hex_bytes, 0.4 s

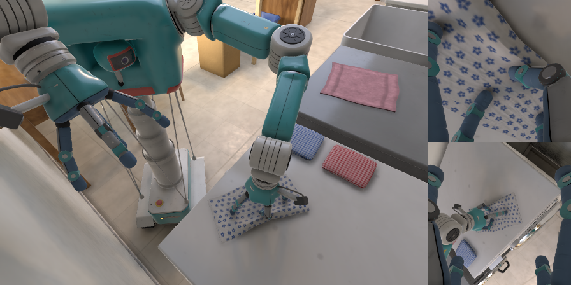R -148 244 201, 48 80 -36, -47 58 67, 126, tips 0 -73 123, 73 0 123, 0 73 124, -73 0 123. L 87 560 256, -1 100 -1, 24 -1 -97, 28, tips 0 21 123, 74 0 123, 0 -20 122, -73 0 123. Camera 572, -5 76 65, 100 6 0

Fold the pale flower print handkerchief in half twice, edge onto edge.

8008008008008008000008008008008008008008008008008008008008B578E7FD8007EEB9EBE0800800800800800800800800800800800800
